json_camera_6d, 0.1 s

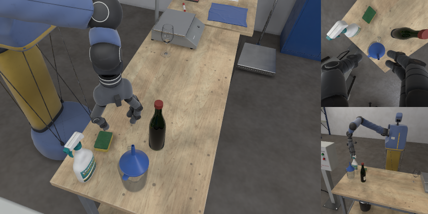R -137 43 790, -2 65 76, 90 -32 30, 65, tips 0 -45 177, 15 43 178, -15 43 178. Camera 999, 4 -66 -75
{"arm": {"position": [-0.137, 0.043, 0.790], "rotation": [-0.439, -0.688, 0.578, 0.899, -0.325, 0.295], "gripper": 0.065, "thumb": [0.000, -0.045, 0.177], "index": [0.015, 0.043, 0.178], "middle": [-0.015, 0.043, 0.178]}}

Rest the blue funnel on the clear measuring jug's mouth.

{"arm": {"position": [-0.138, 0.040, 0.790], "rotation": [-0.439, -0.694, 0.571, 0.898, -0.322, 0.299], "gripper": 0.070, "thumb": [0.000, -0.047, 0.177], "index": [0.015, 0.046, 0.178], "middle": [-0.015, 0.045, 0.178]}}
